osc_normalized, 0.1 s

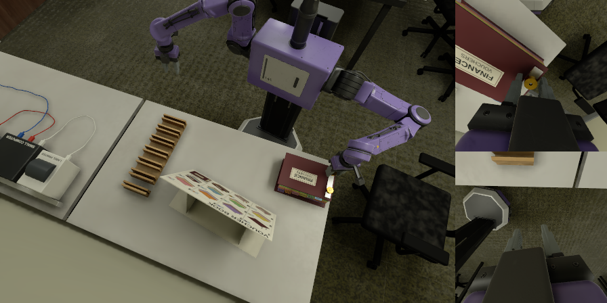R 299 -471 202, 0 0 -100, 37 -93 0, 42. L 336 372 97, 0 -1 -100, -58 81 -1, 36. Base. Camera 886 173 1048, -38 -22 -90, -52 86 1

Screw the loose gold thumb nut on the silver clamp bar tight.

[0.000, 0.000, 0.000, 0.000, 0.000, 0.000, 0.10, 0.000, 0.000, 0.000, 0.005, -0.001, 0.355, 0.23, 0.000, 0.000, 0.000]
